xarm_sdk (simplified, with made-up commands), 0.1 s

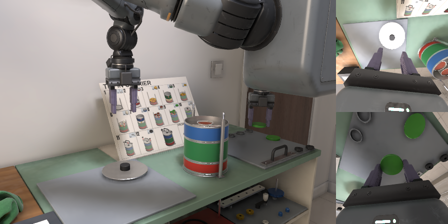R 341 -314 98, 0 0 -100, -68 -73 0, 59. L 418 266 216, 0 0 -100, -25 -97 0, 50. Base. Camera -370 693 414, 78 -59 -23, -60 -80 1
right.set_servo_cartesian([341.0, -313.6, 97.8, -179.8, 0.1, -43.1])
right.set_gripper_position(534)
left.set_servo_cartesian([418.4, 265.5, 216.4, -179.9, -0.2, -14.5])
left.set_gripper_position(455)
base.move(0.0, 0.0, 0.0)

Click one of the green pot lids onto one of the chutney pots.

right.set_servo_cartesian([343.9, -274.0, 120.8, -179.8, 0.1, -42.1])
right.set_gripper_position(444)
left.set_servo_cartesian([418.6, 265.9, 216.6, -179.9, -0.2, -14.5])
